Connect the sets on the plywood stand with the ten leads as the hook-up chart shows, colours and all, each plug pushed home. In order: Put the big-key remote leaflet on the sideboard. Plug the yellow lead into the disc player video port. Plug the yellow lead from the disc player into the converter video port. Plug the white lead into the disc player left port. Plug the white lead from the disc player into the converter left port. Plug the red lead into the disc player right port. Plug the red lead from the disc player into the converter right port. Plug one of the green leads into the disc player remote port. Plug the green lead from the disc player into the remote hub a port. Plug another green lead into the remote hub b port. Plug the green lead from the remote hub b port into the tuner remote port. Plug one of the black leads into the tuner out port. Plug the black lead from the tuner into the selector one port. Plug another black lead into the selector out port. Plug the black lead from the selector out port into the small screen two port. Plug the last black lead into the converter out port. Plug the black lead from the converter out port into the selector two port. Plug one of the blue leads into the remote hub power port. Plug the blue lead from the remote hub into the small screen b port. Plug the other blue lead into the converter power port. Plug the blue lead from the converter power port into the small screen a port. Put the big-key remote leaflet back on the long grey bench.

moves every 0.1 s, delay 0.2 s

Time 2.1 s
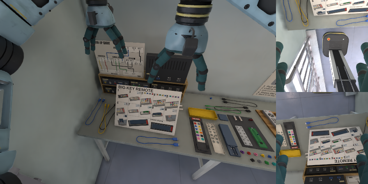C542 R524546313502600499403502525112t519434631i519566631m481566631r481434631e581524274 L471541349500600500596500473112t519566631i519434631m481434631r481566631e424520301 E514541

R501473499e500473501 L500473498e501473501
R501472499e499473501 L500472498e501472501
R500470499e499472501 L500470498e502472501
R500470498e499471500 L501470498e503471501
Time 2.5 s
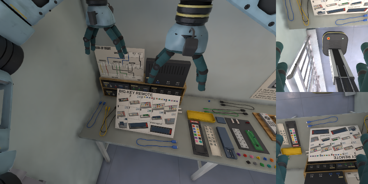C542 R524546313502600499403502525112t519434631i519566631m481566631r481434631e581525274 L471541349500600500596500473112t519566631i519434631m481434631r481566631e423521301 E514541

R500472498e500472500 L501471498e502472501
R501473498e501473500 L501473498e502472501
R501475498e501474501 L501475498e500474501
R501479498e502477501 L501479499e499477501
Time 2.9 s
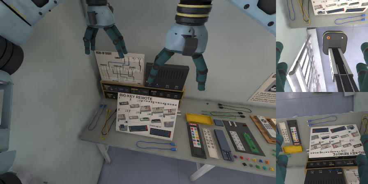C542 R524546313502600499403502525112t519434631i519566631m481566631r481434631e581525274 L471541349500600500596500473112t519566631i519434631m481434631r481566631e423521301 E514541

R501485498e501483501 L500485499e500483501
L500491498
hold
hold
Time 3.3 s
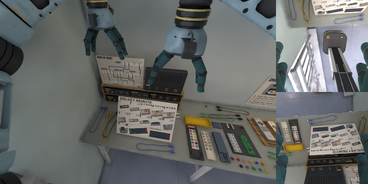C541 R524548313502600499403502525112t519434631i519566631m481566631r481434631e582526274 L471542349500600500596500473112t519566631i519434631m481434631r481566631e423522301 E514541

L501498498
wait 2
E494501
E474503
E443507
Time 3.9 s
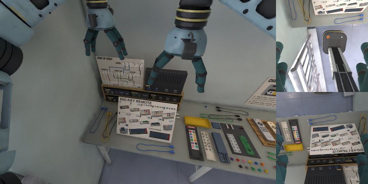C542 R524548313502600499403502525112t519434631i519566631m481566631r481434631e582526274 L471542349500600500596500473112t519566631i519434631m481434631r481566631e423521301 E514541

E409512
E382515
E366517
E364517
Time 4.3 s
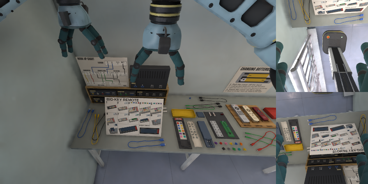C543 R506547316502600499400502505112t519434631i519566631m481566631r481434631e571525290 L448541341500600500600500493112t519566631i519434631m481434631r481566631e410521284 E503543

E377516
R501499499 E401513
E436508
hold
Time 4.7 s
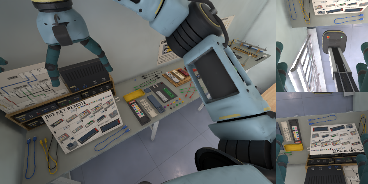C547 R457546306502600501414502450112t519434631i519566631m481566631r481434631e526523319 L394540295500600500587500549112t519566631i519434631m481434631r481566631e393519226 E470547

hold
hold
hold
hold
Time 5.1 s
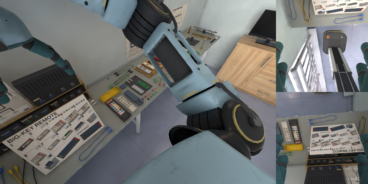C549 R441545295502600501427502432112t519434631i519566631m481566631r481434631e505523323 L382539270500600500575500566112t519566631i519434631m481434631r481566631e396519204 E457549

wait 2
B503499500
B509495500
B518491500
B526487501
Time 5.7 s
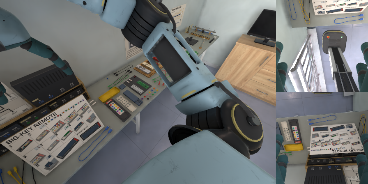C549 R440545295502600501427502432112t519434631i519566631m481566631r481434631e505523323 L382539270500600500574500567112t519566631i519434631m481434631r481566631e396519204 E457549

B533483501
B539480501
B544478500
B547477500
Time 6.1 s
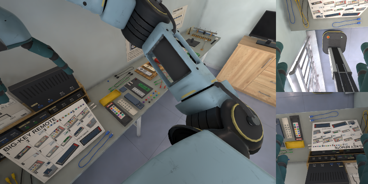C549 R440545295502600501427502432112t519434631i519566631m481566631r481434631e504523326 L382539271500600500574500567112t519566631i519434631m481434631r481566631e395519208 E457549

B548476501
B548476501
B546477501
B543478501
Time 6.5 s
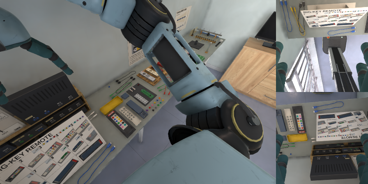C549 R440545294502600501427502432112t519434631i519566631m481566631r481434631e504523325 L382539270500600500574500567112t519566631i519434631m481434631r481566631e395519206 E457549

B538480501
B533484500
B526488500
B518491500
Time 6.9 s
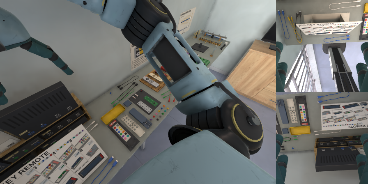C549 R441545294502600501427502432112t519434631i519566631m481566631r481434631e505523323 L382539270500600500574500567112t519566631i519434631m481434631r481566631e396519203 E457549

B509495500
hold
hold
R502499497
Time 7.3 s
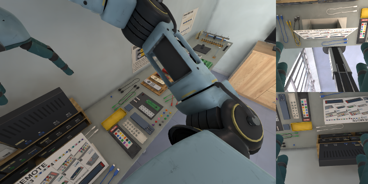C549 R441545294502600501427502432112t519434631i519566631m481566631r481434631e506522321 L383539269500600500574500567112t519566631i519434631m481434631r481566631e397518201 E457549

hold
hold
hold
hold
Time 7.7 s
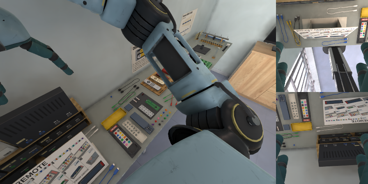C549 R441545294502600501427502432112t519434631i519566631m481566631r481434631e504523324 L382539270500600500575500567112t519566631i519434631m481434631r481566631e396519204 E457549

hold
hold
hold
hold
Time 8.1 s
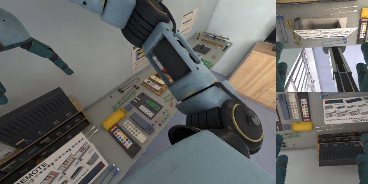C549 R441545294502600501427502432112t519434631i519566631m481566631r481434631e505523322 L382539270500600500574500567112t519566631i519434631m481434631r481566631e396519203 E457549

hold
R505505508501497501500e508500506
R511511516501494502500e519499512
R519519526502489504500e533504521
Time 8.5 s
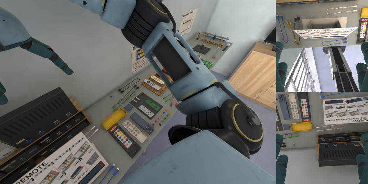C549 R440545294502600501427502432112t519434631i519566631m481566631r481434631e505523323 L382539270500600500574500567112t519566631i519434631m481434631r481566631e396519203 E457549

R526527533502485506500e541513527
R530532539503482506500e546522529
R532535541503481506500e548527528
R529536541503481506500
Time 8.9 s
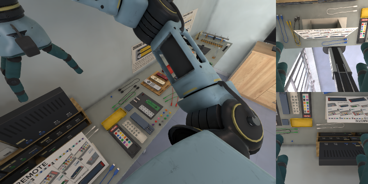C549 R445550301498600503434501425112t519434631i519566631m481566631r481434631e514524328 L382539270500600500574500567112t519566631i519434631m481434631r481566631e396519203 E457549

R526536539504481506500
R522537536504481506500
R520537533504481506500
R518538530504481506500
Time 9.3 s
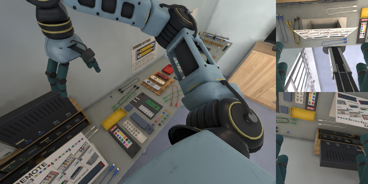C549 R453562314490599505451499413112t519434631i519566631m481566631r481434631e528533336 L382539270500600500574500567112t519566631i519434631m481434631r481566631e396519203 E457549

R516539527504481506500
R512540523503481506500
R508540520503481507500
R504541517502481506500e524519499
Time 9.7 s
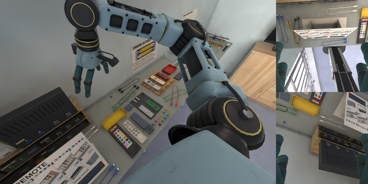C549 R459576326480598506474500404112t519434631i519566631m481566631r481434631e544544340 L382539270500600500574500567112t519566631i519434631m481434631r481566631e396519203 E457549

R501543515500480506500e520517499
R500543514499480506500
R500544512499481506500
R500545511499481506500
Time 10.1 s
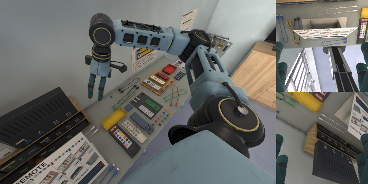C549 R460589331473596501496500400112t519434631i519566631m481566631r481434631e551550340 L382539270500600500574500567112t519566631i519434631m481434631r481566631e396518203 E457549

R500547510499481506500
R499547510498480506500
R497547511498480506500
R497547511498481506500
